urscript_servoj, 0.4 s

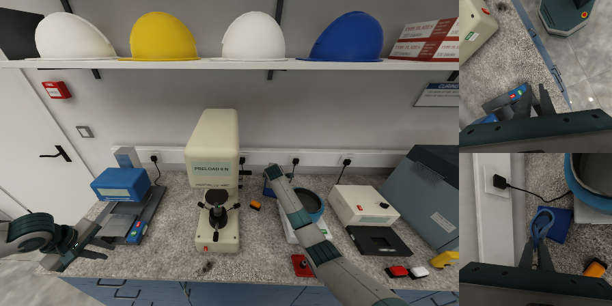R joints 38 9 -23 78 -3 -74 125, 836 -223 1008, 67 -17 -72, -70 17 -69, 11. L joints 38 94 -68 132 65 -52 -66, 390 463 1041, 24 -10 -96, -89 36 -26, 19. Torso joints 915. Camera 143 5 1658, 83 2 -56, 3 -100 0
servoj([0.6548, 0.1521, -0.4062, 1.3661, -0.0570, -1.2891, 2.1788]) # right
rq_move(233) # right
servoj([0.6684, 1.6437, -1.1876, 2.3039, 1.1331, -0.9043, -1.1526]) # left
rq_move(218) # left
set_torso([0.915])

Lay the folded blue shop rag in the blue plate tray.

servoj([0.7816, 0.1183, -0.3807, 1.0196, -0.0664, -1.0734, 2.1752]) # right
rq_move(239) # right
servoj([0.6681, 1.6455, -1.1880, 2.3056, 1.1330, -0.9031, -1.1523]) # left
